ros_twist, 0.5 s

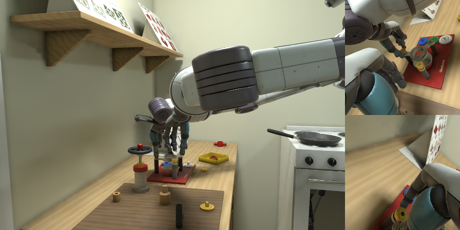R 850 -124 113, 0 0 -100, 38 -92 0, 16, tips 21 33 153, 23 82 155, 9 55 92. L 677 48 189, 0 0 -100, -80 60 0, 49, tips 21 -23 153, 30 -93 155, 6 -93 154. Base. Camera 282 1089 457, 37 -92 -12, -93 -37 -1

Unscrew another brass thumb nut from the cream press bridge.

right_twist: {linear: {x: 0.000, y: 0.000, z: 0.000}, angular: {x: 0.00, y: 0.00, z: 0.00}}
right_gripper: {position: 0.000}
right_thumb: {thumb_x: 0.002, thumb_y: 0.026, thumb_z: -0.008}
right_index: {index_x: 0.005, index_y: -0.030, index_z: -0.010}
right_middle: {middle_x: 0.002, middle_y: -0.002, middle_z: -0.007}
left_twist: {linear: {x: 0.000, y: 0.000, z: 0.000}, angular: {x: 0.00, y: 0.00, z: 0.00}}
left_gripper: {position: 0.049}
left_thumb: {thumb_x: 0.000, thumb_y: 0.000, thumb_z: 0.000}
left_index: {index_x: 0.000, index_y: 0.000, index_z: 0.000}
left_middle: {middle_x: 0.000, middle_y: 0.000, middle_z: 0.000}
cmd_vel: {linear: {x: 0.000, y: 0.000}, angular: {z: 0.000}}
